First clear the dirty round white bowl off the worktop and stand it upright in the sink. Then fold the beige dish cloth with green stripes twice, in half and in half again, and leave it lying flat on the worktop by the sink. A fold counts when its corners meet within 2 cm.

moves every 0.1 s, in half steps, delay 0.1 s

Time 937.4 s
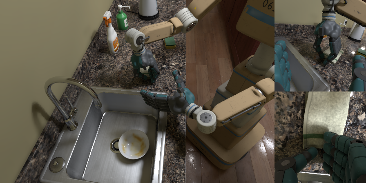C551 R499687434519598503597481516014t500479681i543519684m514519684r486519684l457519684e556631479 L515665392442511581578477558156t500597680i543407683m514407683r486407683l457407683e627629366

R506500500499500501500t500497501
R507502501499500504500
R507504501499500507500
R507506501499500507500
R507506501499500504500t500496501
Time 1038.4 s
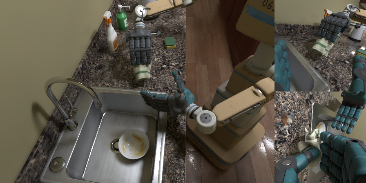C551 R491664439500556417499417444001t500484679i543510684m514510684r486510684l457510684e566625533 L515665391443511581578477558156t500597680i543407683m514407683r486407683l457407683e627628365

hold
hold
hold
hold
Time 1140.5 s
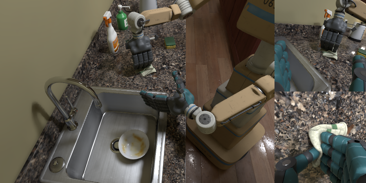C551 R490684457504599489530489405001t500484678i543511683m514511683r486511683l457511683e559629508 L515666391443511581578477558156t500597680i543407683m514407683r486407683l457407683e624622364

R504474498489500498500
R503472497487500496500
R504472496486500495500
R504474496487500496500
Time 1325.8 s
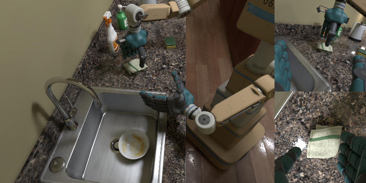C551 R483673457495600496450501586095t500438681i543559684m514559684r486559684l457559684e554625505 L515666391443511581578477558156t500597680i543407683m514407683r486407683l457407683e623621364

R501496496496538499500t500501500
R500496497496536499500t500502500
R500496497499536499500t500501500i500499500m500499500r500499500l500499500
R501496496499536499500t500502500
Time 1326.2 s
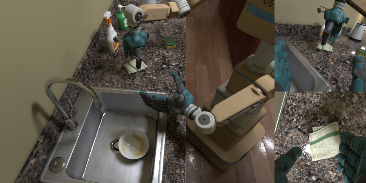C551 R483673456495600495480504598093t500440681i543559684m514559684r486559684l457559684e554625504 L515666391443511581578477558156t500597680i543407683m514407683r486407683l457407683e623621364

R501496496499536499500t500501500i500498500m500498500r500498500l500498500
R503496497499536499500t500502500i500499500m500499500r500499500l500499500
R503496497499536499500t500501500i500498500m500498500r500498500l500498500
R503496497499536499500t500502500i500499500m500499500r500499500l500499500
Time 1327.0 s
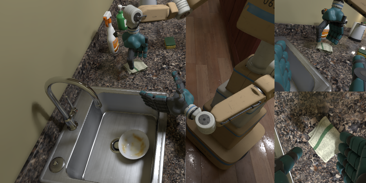C551 R482673454495600496533506594090t500441681i543557684m514557684r486557684l457557684e553625502 L515666391443511581578477558156t500597680i543407683m514407683r486407683l457407683e623621364

R500498497499536499500t500501500i500498500m500498500r500498500l500498500
R500496497499536499500t500502500i500499500m500499500r500499500l500499500
R498494496500538500500t500501500i500498500m500498500r500498500l500498500
R498496496501536499500t500502500i500499500m500499500r500499500l500499500
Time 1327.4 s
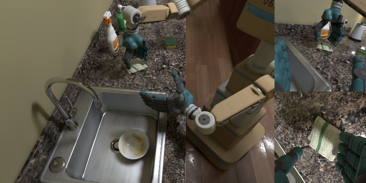C551 R481674454496600496558506581088t500442681i543556684m514556684r486556684l457556684e553624501 L515666391443511581578477558156t500597680i543407683m514407683r486407683l457407683e623621364

R501496496500536497500t500501500i500498500m500498500r500498500l500498500
R501496499499536499500t500503500i500499500m500499500r500499500l500499500
R501496499499536499500t500501500i500499500m500499500r500499500l500499500
R501496499499534499500
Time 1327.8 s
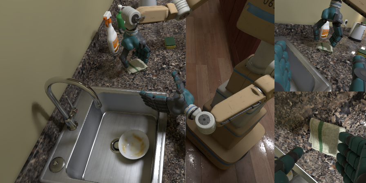C551 R480674453496600497579505562085t500443681i543554684m514554684r486554684l457554684e552624499 L515666391443511581578477558156t500597680i543407683m514407683r486407683l457407683e623621364

R501496496499528499500
R501496499500520500500
R501496499500514500500
hold
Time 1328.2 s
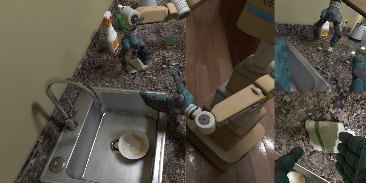C551 R480674453497600497590504543085t500444681i543554684m514554684r486554684l457554684e551624498 L515666391443511581578477558156t500597680i543407683m514407683r486407683l457407683e623621364

R503496500499502501500
R504496501
R504496501500500500500
hold
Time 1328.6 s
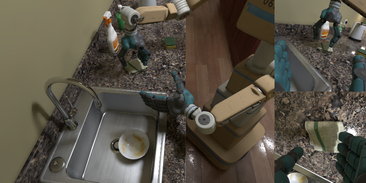C551 R479674453496600497592505540085t500444681i543554684m514554684r486554684l457554684e552624499 L515666391443511581578477558156t500597680i543407683m514407683r486407683l457407683e623621364

hold
L511490502
R503494500 Le501508501
Le507522504
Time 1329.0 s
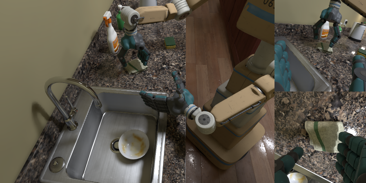C551 R479674453497600497592504540085t500444681i543554684m514554684r486554684l457554684e551624499 L515666391443511581578477558156t500597680i543407683m514407683r486407683l457407683e624621364

R504492501e490508491 L510490504e507530504
Re488512492 Le506534503
Re486516492 L506492503e504538504
Re484520491 Le501540501
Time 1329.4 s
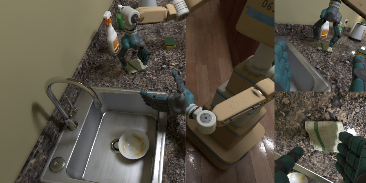C551 R479674453496600497592505540085t500444681i543554684m514554684r486554684l457554684e550626499 L515665391442511581578477559156t500597680i543407683m514407683r486407683l457407683e628631366

Re484520491 Le500538500
R504496498e484520491 L507494501e499536499
Re485518489 Le496530499
Re487514491 L504496501e494524497
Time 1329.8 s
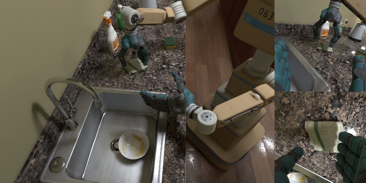C551 R480674453496600497592505540085t500444681i543554684m514554684r486554684l457554684e548632500 L515665391442511581578477559156t500597680i543407683m514407683r486407683l457407683e631642367

Re488512489 Le491516498
R503498500 L504496501500500500500
hold
hold
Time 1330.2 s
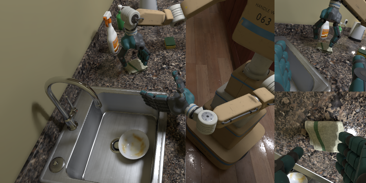C551 R480674453497600497592504540085t500444681i543554684m514554684r486554684l457554684e546635500 L515665391442512581578477559156t500597680i543407683m514407683r486407683l457407683e631649368

hold
hold
R501498501501500499500
R499500501t500504500i500498500m500498500r500498500l500498500
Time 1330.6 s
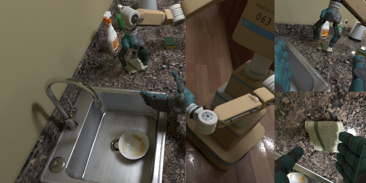C551 R479674453497600497592504540085t500444681i543554684m514554684r486554684l457554684e546635500 L515665391442511581578477559156t500597680i543407683m514407683r486407683l457407683e631648368

R494502500501500496500t500502500
R493504502504500493500t500505500i500495500m500495500r500495500l500495500
R490504502505500491500t500505500i500495500m500495500r500495500l500495500
R489506500505500491500i500493500m500493500r500493500l500493500
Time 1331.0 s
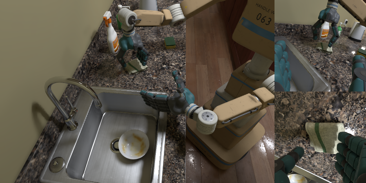C551 R478675453501600499592500540081t500446681i543552684m514552684r486552684l457552684e545633497 L515665391442511581578477559156t500597680i543407683m514407683r486407683l457407683e631648368

R490506502505500491500t500505500
R490506502504500493500t500505500i500495500m500495500r500495500l500495500
R490504502505502494500t500505500i500495500m500495500r500495500l500495500
R490504502507502493500t500507500i500492500m500492500r500492500l500492500
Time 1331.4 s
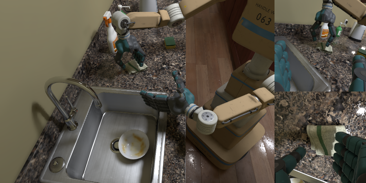C551 R475678453508600502591492540069t500450681i543546684m514546684r486546684l457546684e542629491 L515665391442511581578477559156t500597680i543407683m514407683r486407683l457407683e631649368

R490504502505500491500i500495500m500495500r500495500l500495500
R490504502505500491500t500507500i500494500m500494500r500494500l500494500
R492504503505500494500i500494500m500494500r500494500l500494500
R494502500504500496500t500505500i500494500m500494500r500494500l500494500
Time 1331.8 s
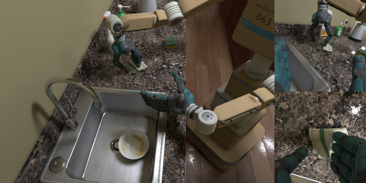C551 R472680454516599506590483539057t500456681i543539684m514539684r486539684l457539684e538623483 L515665391442511581578477559156t500597680i543407683m514407683r486407683l457407683e632649368

R499500501504500496500t500506500i500494500m500494500r500494500l500494500
R501498501503500497500t500506500
Rt500506500
Rt500504499i500498499m500498499r500498499l500498499
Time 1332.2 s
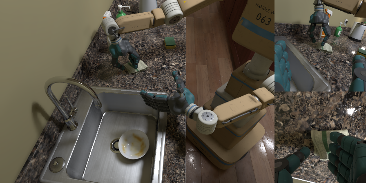C551 R470681454520598508590478539045t500462681i543532684m514532684r486532684l457532684e536617477 L515665391442511581578477559156t500597680i543407683m514407683r486407683l457407683e632649368

R507496501i500499500m500499500r500499500l500499500
R508500500
R508502500t500501500
R507504501
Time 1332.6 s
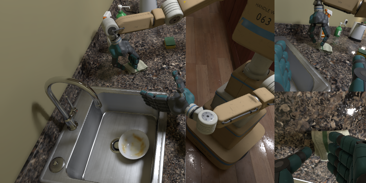C551 R470682454520598509590479539040t500465680i543531684m514531684r486531684l457531684e536617477 L515665391442511581578477559156t500597680i543407683m514407683r486407683l457407683e632649368

R509506502
R510506501
R510508501
R508508500
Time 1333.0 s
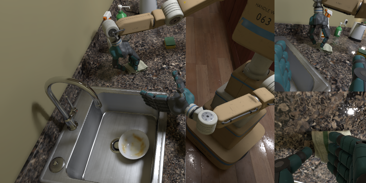C551 R470684454520598509590479539039t500466680i543531684m514531684r486531684l457531684e536618477 L515665391442511581578477559156t500597680i543407683m514407683r486407683l457407683e631649368

R507508501
R507504501
R509500502m500501500
R510498501
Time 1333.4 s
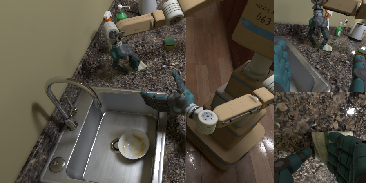C551 R470686454520598509590478539039t500466680i543531684m514531684r486531684l457531684e536617476 L515665391442511581578477559156t500597680i543407683m514407683r486407683l457407683e631649368

Rr500501500
hold
R507496501m500501499
hold
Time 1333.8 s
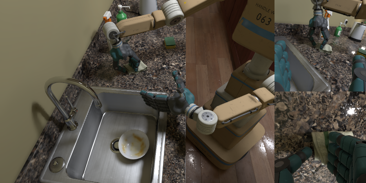C551 R470687454520598509590479539039t500466680i543531684m514531684r486531684l457531684e536618476 L515665391442511581578477559156t500597680i543407683m514407683r486407683l457407683e631649368

Rr500501499
hold
Rt500502500i500498500m500498500r500498500l500498500
R511496502501500499500i500499500m500499500r500499500
R513496504i500498500m500498500r500498500
R511496502501500496500t500502500
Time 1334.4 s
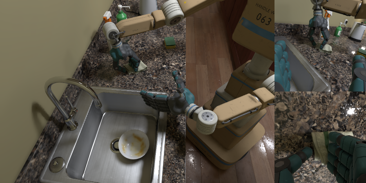C551 R470687454520597509589478539038t500467680i543530683m514530683r486530683l457530683e536617475 L515665391442511581578477559156t500597680i543407683m514407683r486407683l457407683e631649368

R513498504t500507498i500497499m500497499r500497499l500497499
R516496504501500499500t500503500i500497500m500497500r500497500l500497500
Rt500504499i500498500m500498500r500498500l500498500
R513494504499500504500t500508497i500496499m500496499r500496499l500496499
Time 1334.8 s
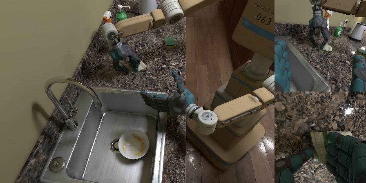C551 R470687455523597510589475539031t500470679i543528683m514528683r486528683l457528683e535614474 L515665391442511581578477559156t500597680i543407683m514407683r486407683l457407683e631649368

R513494504496500510500t500515495i500494498m500494498r500494498l500494498
R512494505493502513500i500493498m500493498r500493498l500493498
R510492504492502514500t500512497
R510492504492500517500i500496500m500496500r500496500l500496500
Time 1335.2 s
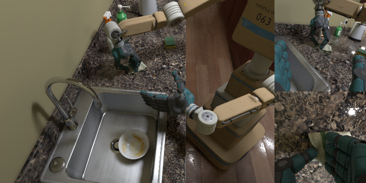C551 R471687455517598508590481539016t500480676i543523682m514523682r486523682l457523682e538623481 L515665391442511581578477559156t500597680i543407683m514407683r486407683l457407683e631649368

R510494504491500519500t500504500i500497500m500497500r500497500l500497500
R509492502491500519500t500501501
R509492502491500519500t500498502i500499501m500499501r500499501l500499501
R506494500t500496503
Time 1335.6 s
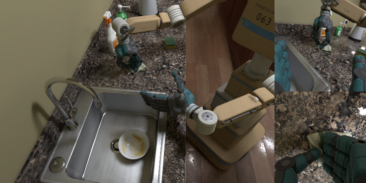C551 R473685456502600502592498539006t500486676i543519681m514519681r486519681l457519681e545634494 L515665391442511581578477559156t500597680i543407683m514407683r486407683l457407683e631648368

R506496500497500503500t500495503
Rt500495503
Rt500496502i500500501m500500501r500500501l500500501
Rt500496502i500501501m500501501r500501501l500501501
